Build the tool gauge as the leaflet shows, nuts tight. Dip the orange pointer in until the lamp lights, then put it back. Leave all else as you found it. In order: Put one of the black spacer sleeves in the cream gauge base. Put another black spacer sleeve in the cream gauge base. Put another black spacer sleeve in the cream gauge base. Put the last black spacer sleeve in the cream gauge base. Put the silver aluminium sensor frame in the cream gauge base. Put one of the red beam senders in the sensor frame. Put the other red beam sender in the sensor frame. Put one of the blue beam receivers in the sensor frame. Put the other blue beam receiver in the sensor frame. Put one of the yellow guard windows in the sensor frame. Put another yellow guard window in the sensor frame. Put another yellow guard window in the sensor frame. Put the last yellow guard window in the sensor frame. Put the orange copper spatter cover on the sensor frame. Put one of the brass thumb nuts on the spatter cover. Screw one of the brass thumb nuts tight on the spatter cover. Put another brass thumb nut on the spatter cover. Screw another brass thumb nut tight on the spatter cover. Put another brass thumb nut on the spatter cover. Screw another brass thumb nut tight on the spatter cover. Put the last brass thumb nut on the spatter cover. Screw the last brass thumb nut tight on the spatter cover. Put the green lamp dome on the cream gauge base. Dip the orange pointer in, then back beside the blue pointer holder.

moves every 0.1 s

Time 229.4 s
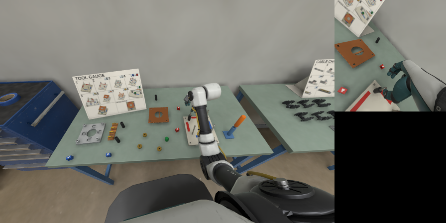C549 R534627370500600500467500595040t515519624i523575625m507575625r490541566l478539560e545624283 E488548

B501511546
B501514556
B501515565
B500516570
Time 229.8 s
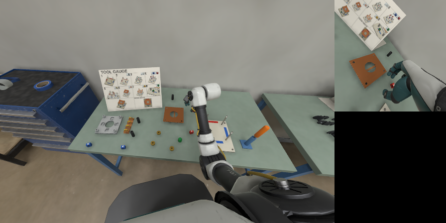C549 R534627370500600500467500595040t515519624i523575625m507575625r490541566l478539560e543624285 E488548

B500517573
B501518576
B501517575
B500516570
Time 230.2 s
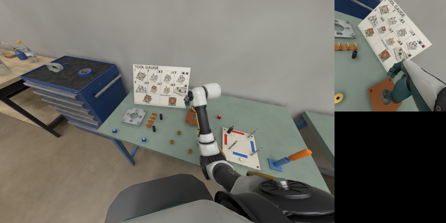C549 R534627370500600500467500595040t515519624i523575625m507575625r490541566l478539560e543624285 E488548

B500515565
B501513556
B501511547
B500508536
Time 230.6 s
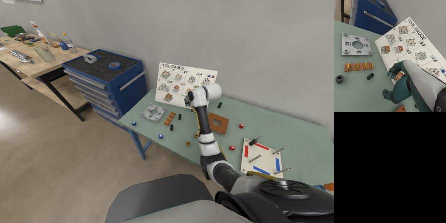C549 R535627370501600500467500595040t515519624i523575625m507575625r490541566l478539560e545624284 E488548

B500505523
B500502510
hold
hold
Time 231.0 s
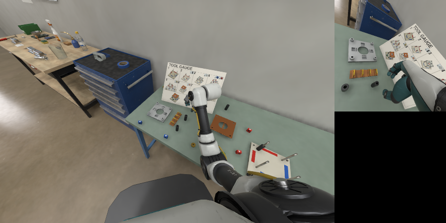C549 R535627370501600500467500595040t515519624i523575625m507575625r490541566l478539560e547624283 E488548

hold
hold
R495508502
R492519504
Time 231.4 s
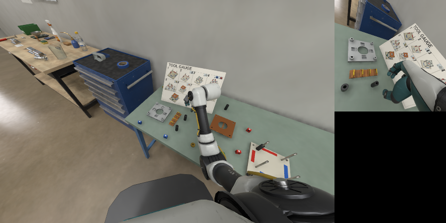C549 R534627370500600500467500595040t515519624i523575625m507575625r490541566l478539560e545624283 E488548

R491527505500499500500
R492526506
R495521503
R497514500
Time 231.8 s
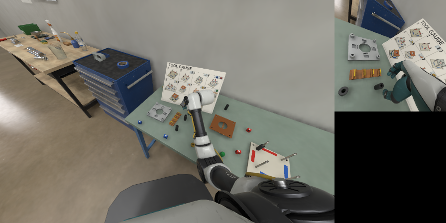C549 R531638373500600500467500594040t515519624i523575625m507575625r490541566l478539560e542626280 E488548

R499506499
hold
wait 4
R499498500
hold
